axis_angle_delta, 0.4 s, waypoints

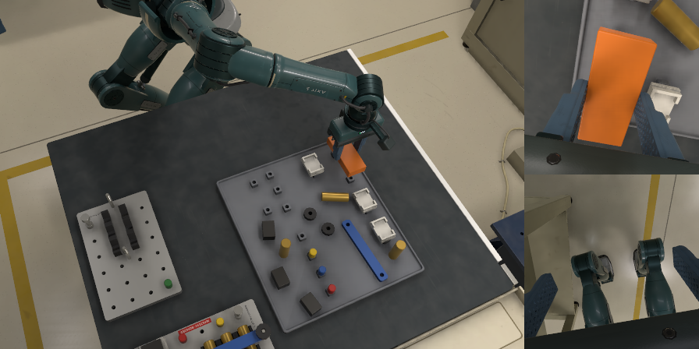R 416 -29 228, 0 0 -100, 0 -100 0, 110. L -68 708 86, 0 0 -100, 97 -26 0, 45. Base. Camera 516 1039 1034, -35 -37 -86, -77 63 4

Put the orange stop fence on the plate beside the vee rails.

right position: 0.0 0.0 0.0
left position: 0.1 0.0 1.9; rotation: 0.51 -0.08 -0.85 0.7; gripper: 3.5
base: 0.0 0.0 0.0
